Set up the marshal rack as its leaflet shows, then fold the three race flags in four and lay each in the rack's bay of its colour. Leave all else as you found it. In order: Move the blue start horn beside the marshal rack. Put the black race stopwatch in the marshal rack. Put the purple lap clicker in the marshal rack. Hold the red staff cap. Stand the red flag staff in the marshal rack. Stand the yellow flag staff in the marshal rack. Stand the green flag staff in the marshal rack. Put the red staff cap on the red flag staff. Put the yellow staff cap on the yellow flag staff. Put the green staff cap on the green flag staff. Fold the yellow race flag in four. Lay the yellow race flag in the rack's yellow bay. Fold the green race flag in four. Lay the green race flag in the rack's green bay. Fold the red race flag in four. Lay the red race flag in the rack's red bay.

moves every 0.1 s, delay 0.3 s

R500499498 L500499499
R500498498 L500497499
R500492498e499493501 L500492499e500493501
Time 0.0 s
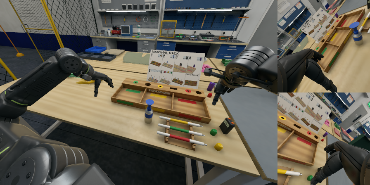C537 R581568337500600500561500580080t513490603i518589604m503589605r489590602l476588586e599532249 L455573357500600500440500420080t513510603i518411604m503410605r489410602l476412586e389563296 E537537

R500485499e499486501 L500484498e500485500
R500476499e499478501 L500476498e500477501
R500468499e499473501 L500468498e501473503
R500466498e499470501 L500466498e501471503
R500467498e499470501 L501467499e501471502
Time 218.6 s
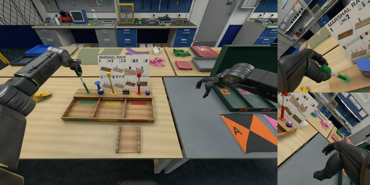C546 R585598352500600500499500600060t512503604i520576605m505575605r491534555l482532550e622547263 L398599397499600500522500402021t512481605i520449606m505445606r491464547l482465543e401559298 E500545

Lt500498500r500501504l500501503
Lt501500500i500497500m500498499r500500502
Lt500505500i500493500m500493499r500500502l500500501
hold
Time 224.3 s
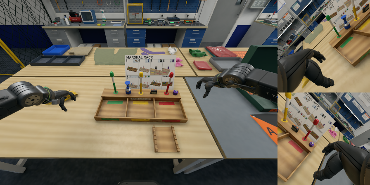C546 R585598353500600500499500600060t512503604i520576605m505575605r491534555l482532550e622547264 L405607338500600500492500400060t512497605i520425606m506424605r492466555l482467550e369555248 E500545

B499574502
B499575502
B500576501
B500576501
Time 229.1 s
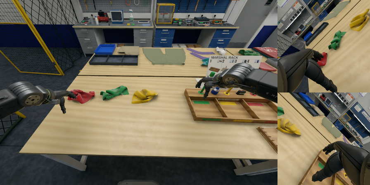C546 R585598352500600500499500600079t512493604i518585605m504584606r490541589l483534574e623547264 L406607338500600499492500400080t513510603i518411604m503410605r489410602l477414587e369555248 E500545

Rr500511498l501512495
R499501500t500503501i500493501m500496500r500501499l501491503 L503500500t499497501i500508501m500503500r500504500l500503502
R494506506500498500500t500508501i500488501m500490500r500492500l501494503 L512501504t499492501i500513501m500509500r500509500l500508504
R487512513500497500500t500511501i500488501m500488500r500489500l500494503 L524502510t500489501i500515501m500512500r500512500l500510505
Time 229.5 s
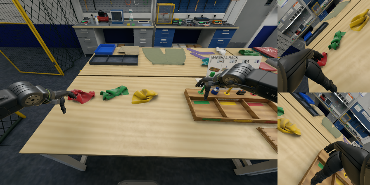C546 R585598352500600500499500600080t512490603i517589604m503589605r489587603l476585587e623547264 L406607338500600499492500400080t513510603i518411604m503410605r489410602l477414587e369555248 E500545

R478520523500495500500t500512500i500488500m500488500r500489500l500495501 L538505518t500488500i500506500m500512500r500512500l500510503
R471526531500493500500t500511500i500495500m500493500r500490500 L548508523t500489500i500506500m500511500r500511500l500504501
R466530536500492500500t500504500i500496500m500495500r500496500 L555511527t500497500m500501500r500507500l500503500
R463531538501492500500t500502500i501500500m500499500r500496500 L557513527t500492500i500508500m500503500l500501500
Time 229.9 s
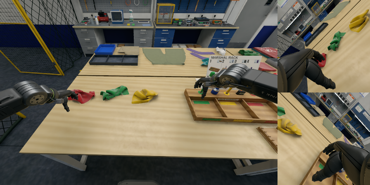C545 R582601356500600500496500600063t512501605i517575606m504577605r489578603l477576591e621547269 L411608341500600499492499400063t513499605i518426605m503422605r489422602l477424591e370557253 E500545

R462531538501492500500t501507500i500496500m500498500 L558515527t500499500i500501500m500501500
R463530538501492500500t500502500i500498500m500497500l500498500 L558517526t500493500i500502500m500503500e530519552
R463529537501492500500t500501500i500499500m500499500r500498500 L557517526501499500500t500501500i500498500m500502500
R463529537501492500500t500509500i500495500m500496500 L556517526m500502500
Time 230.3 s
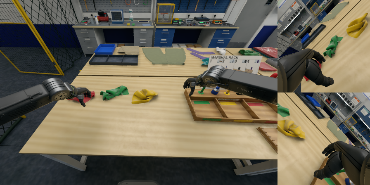C546 R571611368500600499487501599053t513507605i518572606m504573605r489572603l476572592e612548282 L429612350500600499492499400050t513492605i518431605m503427605r489429602l477427591e377564269 E500545

R463529538501492500500t500501500i500499500m500497500 L554519526t500502500
R463529539502492500500t500507500i500497500m500498500 L553521525
R463529538502492500500t500497500i500501500 L553523526
R464528536502492500500 L553523527t500498500i500502500m500502500r500502500l500502500
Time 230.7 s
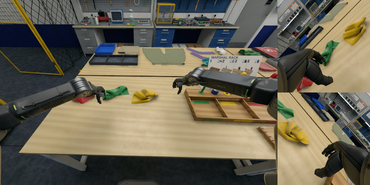C546 R559620380500600498479502598042t513513605i518567606m504569605r489570603l476570592e600553295 L447618358500600499493499400050t513492605i518430605m503429605r489429602l477427591e387570284 E500545

R469523530501493500500 L553523528501499500500t500496500i500503500m500501500e552515535
R476517523501495500500 L552524529501498500500t500498500i500502500m500502500
R485509514 L550526528t500496500i500503500
R493504506 L548529527501497500500t500501500i500499500
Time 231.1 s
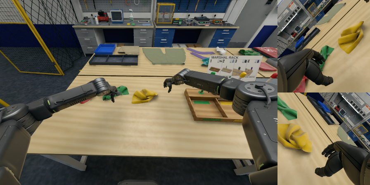C546 R548630392500600499470501595045t513511605i518568606m504569605r489570603l476570592e584562305 L463625367500600499493499400047t513491605i518431605m503430605r489430602l477429592e402576295 E500545

L546532527t500501500i500499500
L544533526501497500500
L537529522
L528523516501498500500
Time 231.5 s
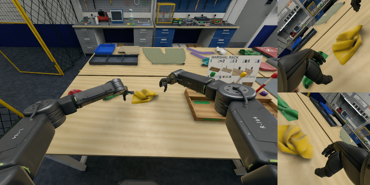C546 R544632395500600499468501595045t513511605i518568606m504569605r489570603l476570592e577565307 L479634376500600499496499400045t513489605i518432605m504431605r489431602l477429592e420580303 E500545

L516513510
hold
hold
hold
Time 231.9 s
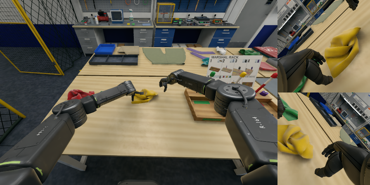C546 R544632395500600500468500595045t513511605i518568606m504569605r489570603l476570592e577565307 L489642382500600499498499400046t513490605i518431605m504431605r489431602l477429592e435583306 E500545

L499500499501500500500
hold
hold
hold
hold
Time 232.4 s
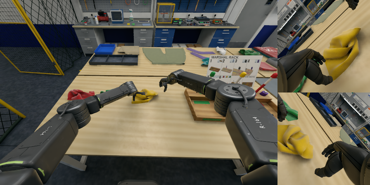C546 R544632396500600500468500595045t513511605i518568606m504569605r489570603l476570592e577565307 L490643383500600500498500400046t513490605i518431605m504431605r489431602l477429592e437584306 E500545

hold
R499498497 L498499499
R498498497
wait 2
R499499498 L499499499
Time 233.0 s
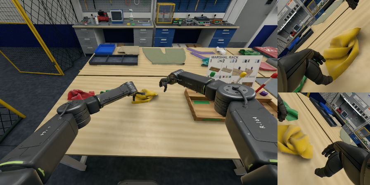C546 R544632395500600500468500595045t513511605i518568606m504569605r489570603l476570592e577565307 L490643383500600500498500400046t513490605i518431605m504431605r489431602l477429592e436584306 E500545

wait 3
L499501498
L499504498
L499506498
L499507498
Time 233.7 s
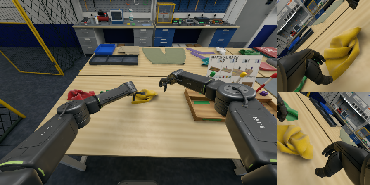C546 R544632395500600500468500595045t513511605i518568606m504569605r489570603l476570592e577565307 L490643383500600500498500400046t513490605i518431605m504431605r489431602l477429592e436584306 E500545

L499507498
L499507498
L499507498
L499506498
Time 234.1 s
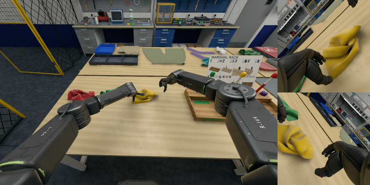C546 R544632395500600500468500595045t513511605i518568606m504569605r489570603l476570592e577565307 L489645383500600500498500400046t513490605i518431605m504431605r489431602l477429592e437585305 E500545

L499506498
L499507498
L499507498
L500507498
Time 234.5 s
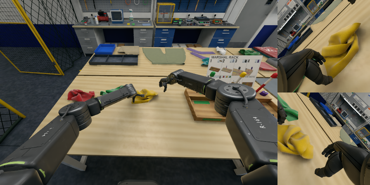C546 R544632395500600500468500595045t513511605i518568606m504569605r489570603l476570592e577565307 L489648383500600500498500400046t513490605i518431605m504431605r489431602l477429592e437586305 E500545

L500507498
L500507498
L500507498
L499507498
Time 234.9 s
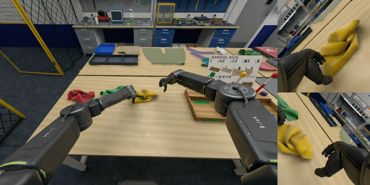C546 R544632395500600500468500595045t513511605i518568606m504569605r489570603l476570592e577565307 L489651383500600500498500400046t513490605i518431605m504431605r489431602l477429592e438587304 E500545

L499507498
L499506498
L500505498
L500504497
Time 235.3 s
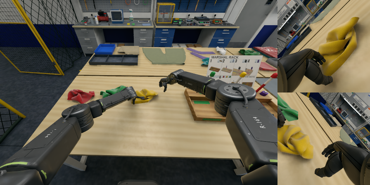C546 R544632395500600500468500595045t513511605i518568606m504569605r489570603l476570592e577565307 L489653383500600500498500400046t513490605i518431605m504431605r489431602l477429592e439588304 E500545

Le504497502
hold
hold
L499499499
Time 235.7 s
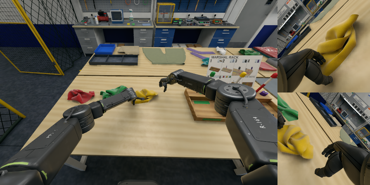C546 R544632395500600500468500595045t513511605i518568606m504569605r489570603l476570592e577565307 L489655382500600500498500400046t513490605i518431605m503431605r489431602l477429592e440589304 E500545

hold
hold
L500500499
hold
L500502498
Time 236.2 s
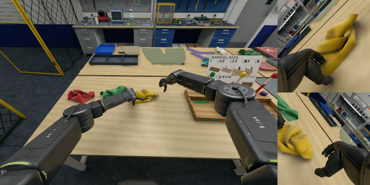C546 R544632395500600500468500595045t513511605i518568606m504569605r489570603l476570592e577565307 L489655382500600500498500400046t513490605i518431605m504432605r489431602l477429592e440588304 E500545

L499502498i500501500l500501500
Lt500497500i500502500m500501500r500506500l500505500
Lt501489499i500506500m500503500l500506500
Lt501479496i499510499m500506499
L499502499t502475494i499513498m500508499r500503500l500503500
Lt501482495i500511498m500508499r500505500l500505500
